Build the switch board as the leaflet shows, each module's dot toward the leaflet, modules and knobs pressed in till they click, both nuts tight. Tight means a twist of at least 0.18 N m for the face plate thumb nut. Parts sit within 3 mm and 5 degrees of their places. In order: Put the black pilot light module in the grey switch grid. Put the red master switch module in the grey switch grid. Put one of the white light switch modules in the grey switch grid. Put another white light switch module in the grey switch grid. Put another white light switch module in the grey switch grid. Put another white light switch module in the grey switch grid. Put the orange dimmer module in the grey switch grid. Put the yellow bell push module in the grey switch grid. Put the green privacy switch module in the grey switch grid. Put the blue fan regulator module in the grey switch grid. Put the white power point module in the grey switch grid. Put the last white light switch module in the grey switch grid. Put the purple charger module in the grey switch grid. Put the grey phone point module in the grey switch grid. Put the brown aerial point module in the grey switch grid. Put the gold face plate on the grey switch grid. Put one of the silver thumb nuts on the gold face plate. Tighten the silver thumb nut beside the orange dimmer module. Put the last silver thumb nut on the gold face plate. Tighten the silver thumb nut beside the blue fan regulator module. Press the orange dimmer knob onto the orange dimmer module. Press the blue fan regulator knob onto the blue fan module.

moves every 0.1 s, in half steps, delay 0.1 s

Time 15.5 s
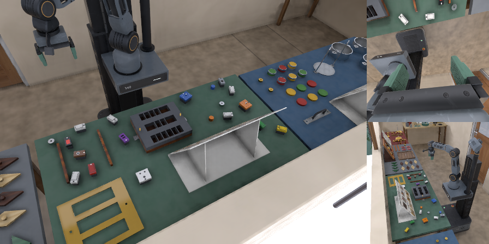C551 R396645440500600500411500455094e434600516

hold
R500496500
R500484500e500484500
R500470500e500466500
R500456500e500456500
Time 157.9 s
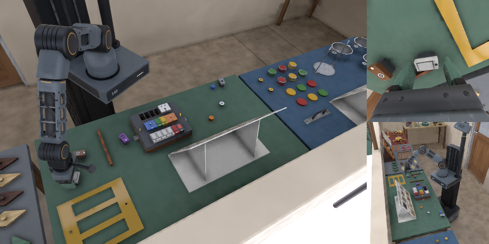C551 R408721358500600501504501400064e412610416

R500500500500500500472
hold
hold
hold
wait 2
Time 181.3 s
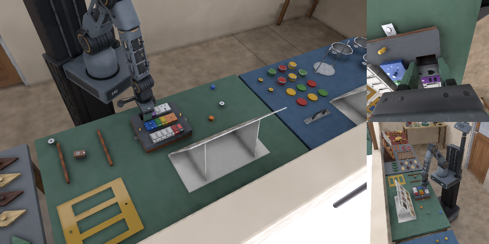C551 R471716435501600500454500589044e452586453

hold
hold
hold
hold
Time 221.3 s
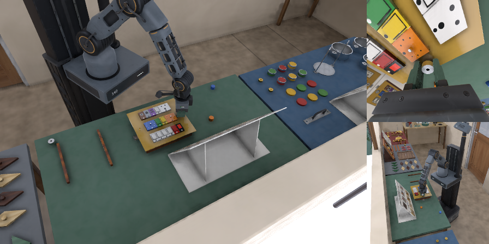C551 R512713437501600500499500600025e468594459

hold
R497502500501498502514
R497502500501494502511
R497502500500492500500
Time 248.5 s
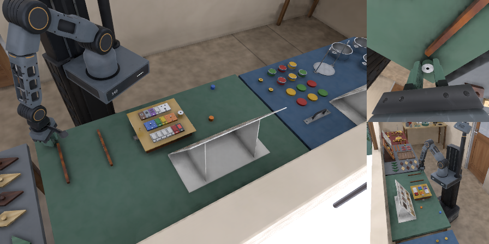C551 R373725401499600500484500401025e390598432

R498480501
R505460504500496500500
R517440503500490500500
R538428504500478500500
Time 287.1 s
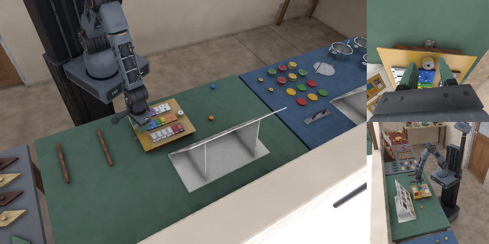C551 R467710414500600500431500572046e444585447

R575482525
R594494533
R607500538500498500500
R615502542
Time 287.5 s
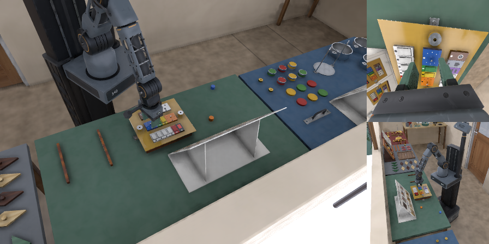C551 R482705418500600499431500572046e450585452

R620500546502498499500
R622498545
R619498542
R617500538
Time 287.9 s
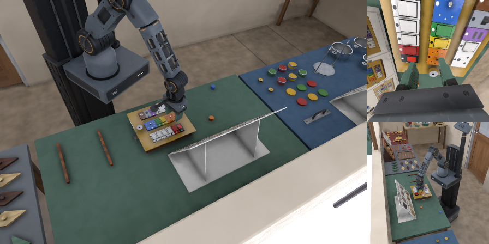C551 R507705428499600500430500571046e462590457

R618498540500498497500
R617498541
R606508539
R589522534502498499500
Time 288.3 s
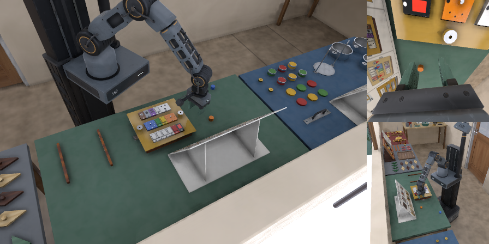C551 R532705437500600500429500570046e474599461

R569538524
R551552515
R529554506
R513546501
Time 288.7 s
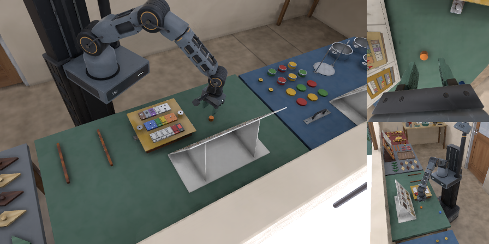C551 R548712442500600500428500570046e484611463

R502532499
R499520498
R500510497
hold
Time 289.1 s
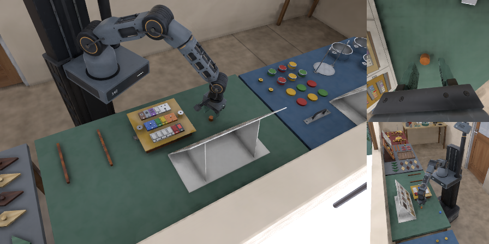C551 R549719442500600500428500570046e486616462

R500500500
hold
R500502500
R502510496
R502518493500502500500
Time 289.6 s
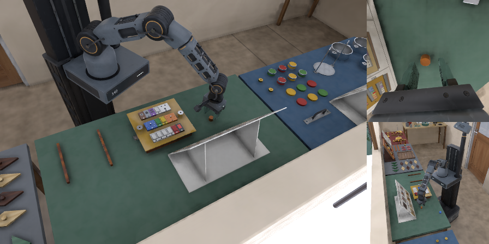C551 R549720442500600500428500570046e486617462

R504524495
R503524498
R502518499
R502510499
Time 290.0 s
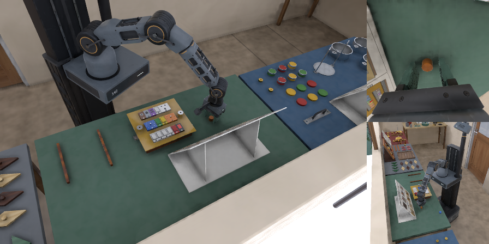C551 R550725441500600500429500570046e488621461

hold
R500502500
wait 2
R500500500500500500468
hold
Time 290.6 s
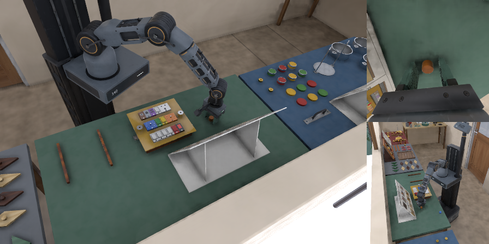C551 R550726441500600500429500570046e488622461

hold
hold
hold
hold
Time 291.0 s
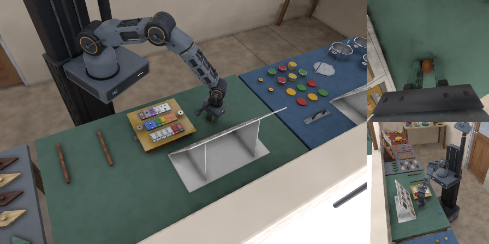C551 R550726441500600500429500570023e488622461

hold
hold
R500496500
R497486500
R490470497
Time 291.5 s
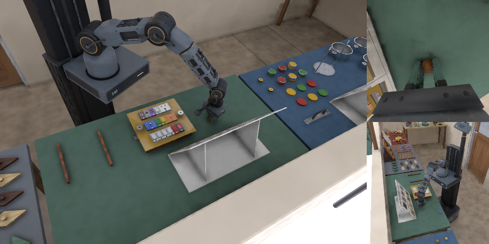C551 R550725441500600500429500570023e488622461

R470448492
R449430488
R420422482
R395424478
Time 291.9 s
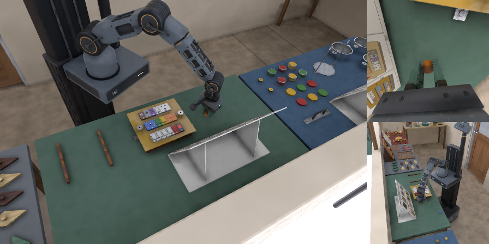C551 R542714439501600500429501570023e483611461

R378434475
R374450473
R382470474
R397488478
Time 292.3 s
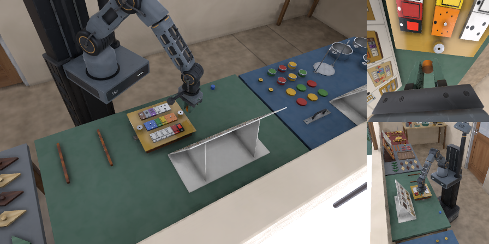C551 R517701434501600500429501570023e466592461

R421504483
R442516488
R465520493
R485518496
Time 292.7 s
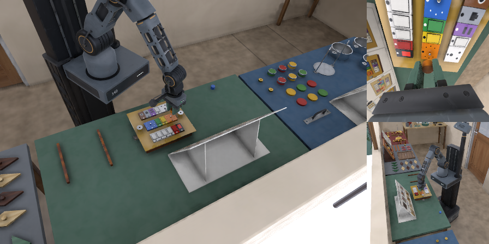C551 R502702431501600500429500570023e457586459

R496512498
R499508498
hold
hold
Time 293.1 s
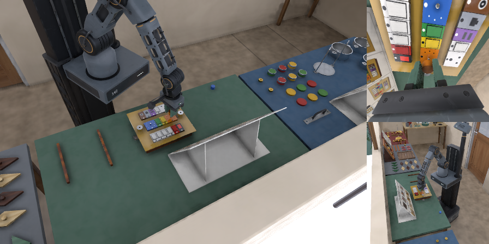C551 R501705430500600500429500570023e458587458

R500500500
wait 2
R498504501
R498510501
R500512503
R501512502
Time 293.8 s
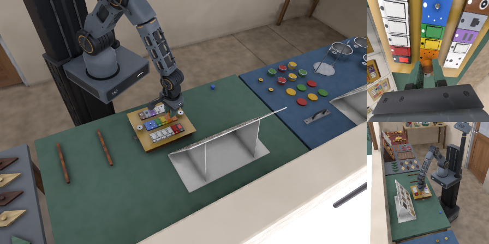C551 R501706431500600500429500570023e459587458

R498512501
R498512501
R498512501
R500512500
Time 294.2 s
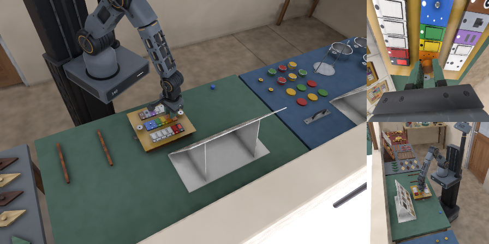C551 R500709431500600500429500570023e460589457

R500512500
R498512501
hold
hold
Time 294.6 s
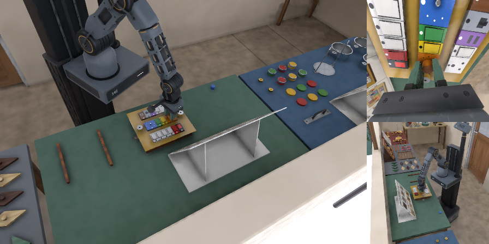C551 R500711431501600500429500570023e461590456

hold
R498502501
R498508501
R498514501
R498514501
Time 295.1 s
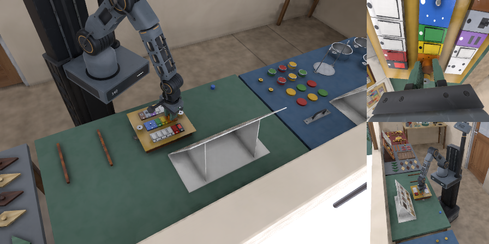C551 R501712431501600500429501570023e462590456

R498514501
hold
R498512501
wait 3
R498510501501502502523
R498506501
R498504501500500500500
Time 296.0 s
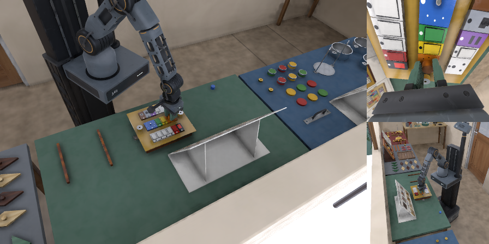C551 R501712431501600500429500571023e462591456

hold
R500500500
R500496500
R500486500
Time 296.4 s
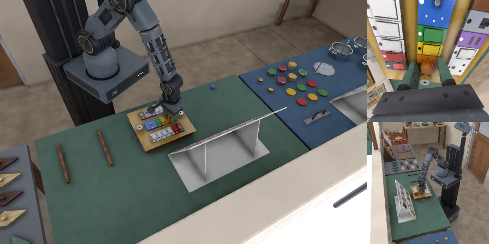C551 R500712431501600500429500571046e462591456

R501476502
R503472500
R506474505
R517482520
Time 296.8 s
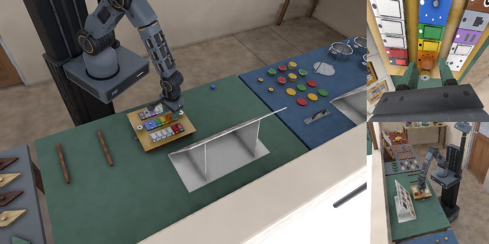C551 R500708431501600500429501571046e460588457

R530492538
R550498558
R564500574
R575500586
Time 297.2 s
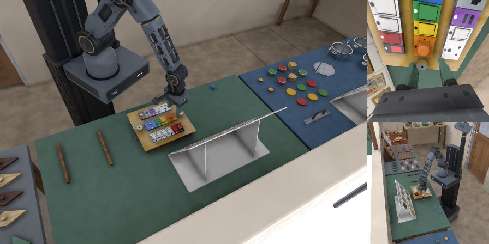C551 R507706439501600500429501571046e462588462

R580500593
R580500595
R581500597
R580500595
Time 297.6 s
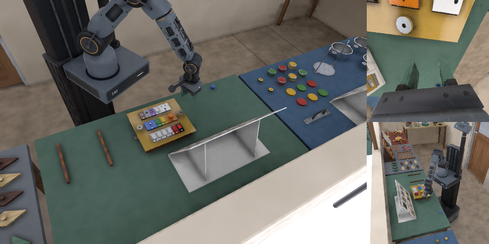C551 R523705458500600500429501571046e470591471

R581500594
R582500596
R581502597
R572510589
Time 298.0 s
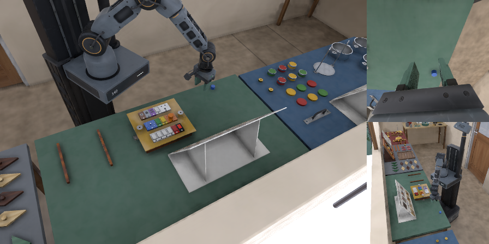C551 R541705479500600500429500571046e478598481

R561520574
R547538555
R534554537
R521556519
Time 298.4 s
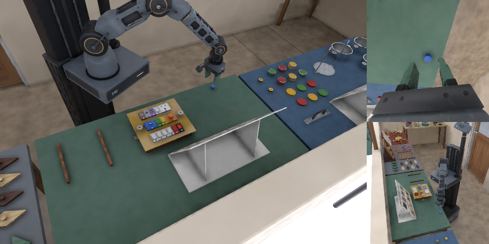C551 R554710495500600500429500571046e486610489

R511546509
R504530505
R501518502
hold
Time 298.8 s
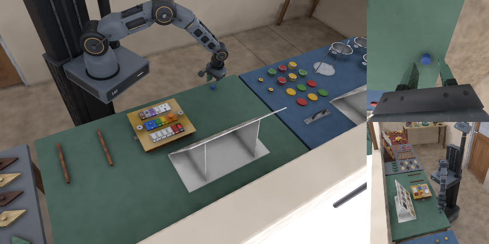C551 R557720498500600500429500571046e490618491

hold
R499500498
hold
R500502500
R502510496
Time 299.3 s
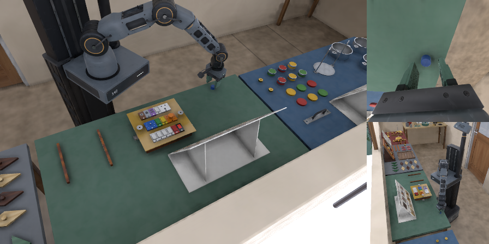C551 R557720498501600500429500571046e490618491

R502518493
R502522493
R502518496
R500514500
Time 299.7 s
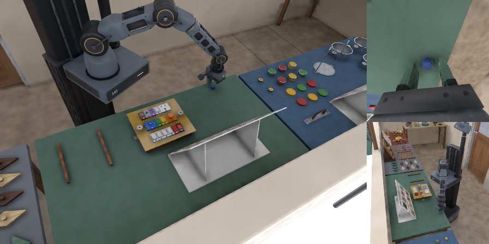C551 R557724497501600500429500571046e491621491

R500510500
hold
hold
hold
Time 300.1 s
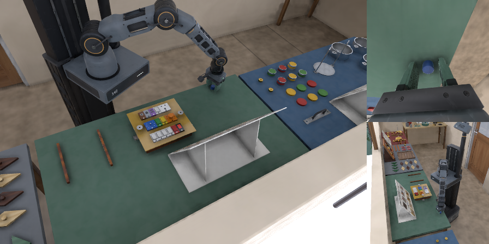C551 R557726497501600500429500571046e492623491

R498500501500500500468
hold
hold
hold
hold
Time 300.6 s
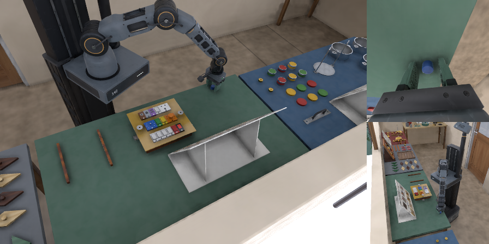C551 R557726497501600500429500571040e492622491

hold
hold
hold
R502492499
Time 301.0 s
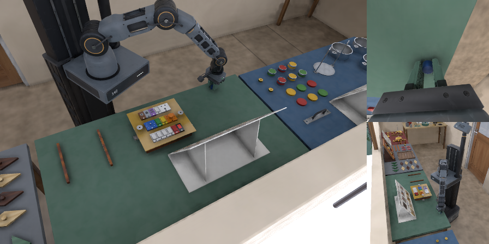C551 R557726497501600500429500571022e492622491

R502480499
R495460494
R482440486
R469424471
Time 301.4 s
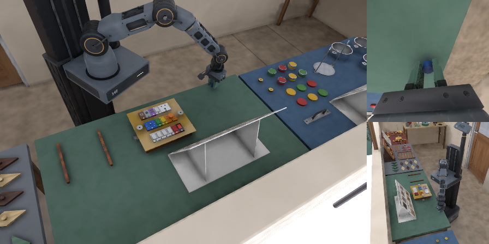C551 R557720496501600500429501571022e491619490

R453420453
R437430434
R419444420
R408462411
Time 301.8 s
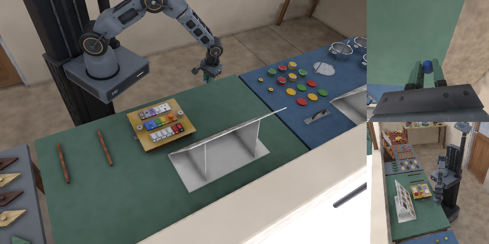C551 R545704485501600500429501571022e481603485

R406478408
R408492408
R407496410
R405498411
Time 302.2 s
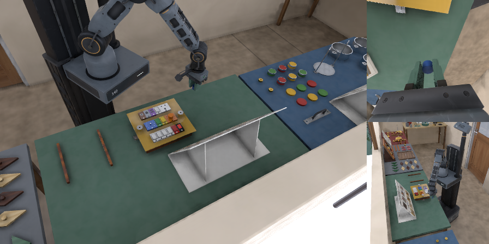C551 R526700466501600500429501571022e469590477

R406500408
R409504406
R408502404
R409500406
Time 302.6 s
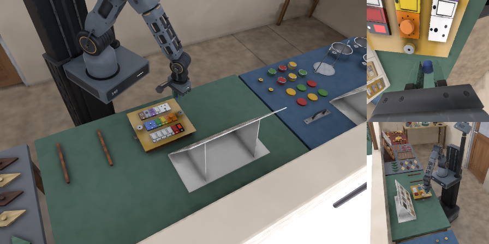C551 R506700447501600501429500571022e459584468

R410498407
R415498414
R423502422
R436508436
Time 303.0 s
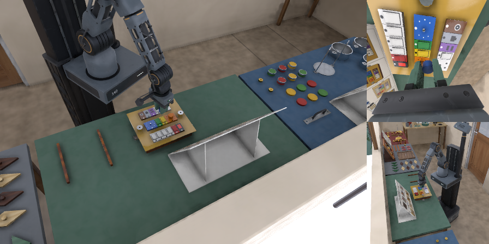C551 R488700428501600501429500571022e450582460

R452516451
R469518468
R484518482
R494514492
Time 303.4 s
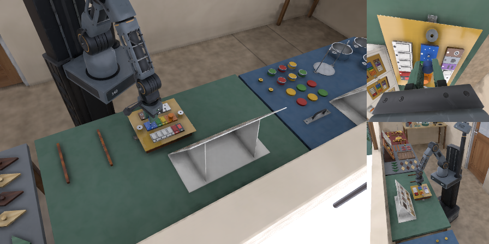C551 R479703419501600500429500571022e446583454

R498510497
R500506500
R500502500
hold
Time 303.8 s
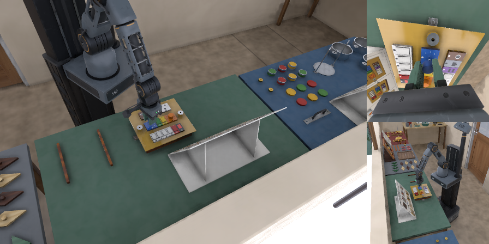C551 R479705418501600500429500571022e447584452

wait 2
R500504500
R500508503
R500512503
R500512503
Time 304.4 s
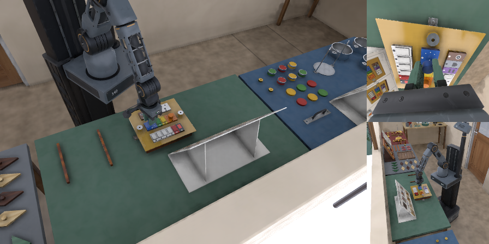C551 R478706418501600500429500571022e448584452

R500514503
R500514503
R500514503
R500512503
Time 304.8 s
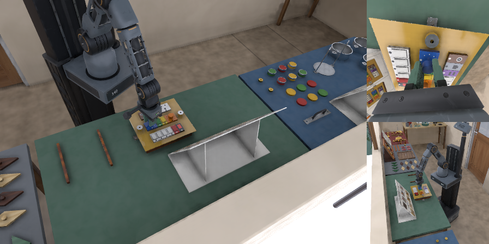C551 R478708419501600500429500571022e449586450

R500510503
hold
hold
hold
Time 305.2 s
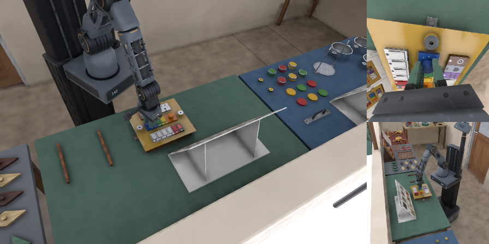C551 R478710419501600500429500571022e450586450

R498502501
R498508501
R500512500
R500512500
R501510502
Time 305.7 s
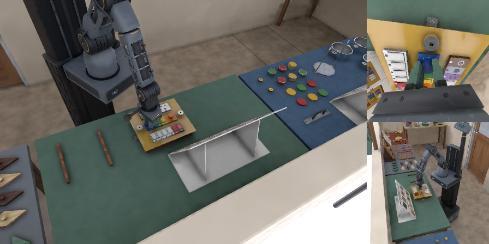C551 R478712419501600500429501571022e451587449

R500512503
hold
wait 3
R500508503501500502524
R500506503
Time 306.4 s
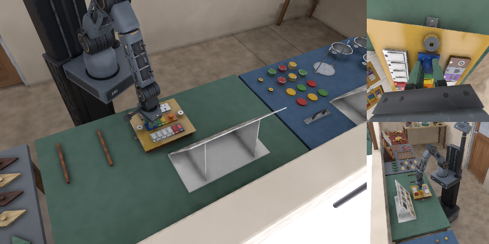C551 R478712419501600500429501571022e451587449

R500504503
R502500499
R500496497
R500494500
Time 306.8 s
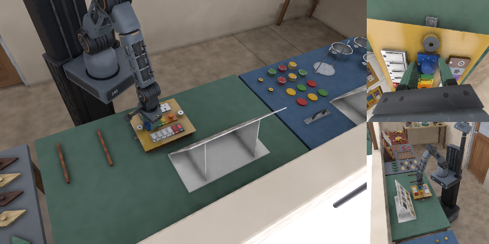C551 R478712420500600500429500571046e451588449

R500484500
R500470500
R499448498
R497430500
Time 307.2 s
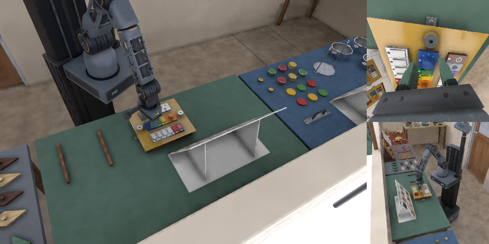C551 R478707420500600500429500571046e449586451

R498426501
R500432500
R502450499
R502470499
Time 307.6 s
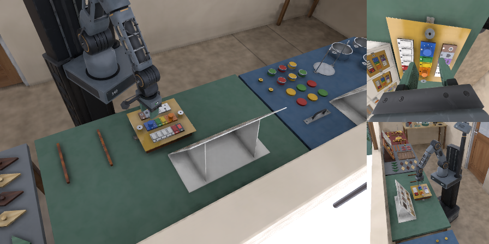C551 R478692419500600500429500571046e441579459

R500488500
R500496500
hold
hold
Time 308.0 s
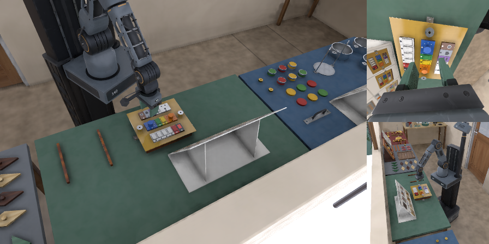C551 R478690419500600500429500571046e439577461

hold
hold
hold
hold
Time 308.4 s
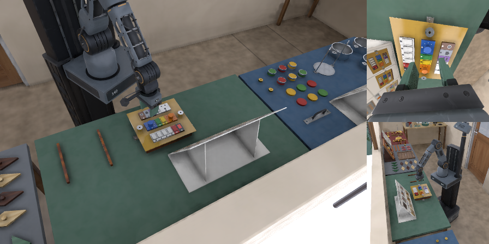C551 R478690419500600500429500571046e439577461

hold
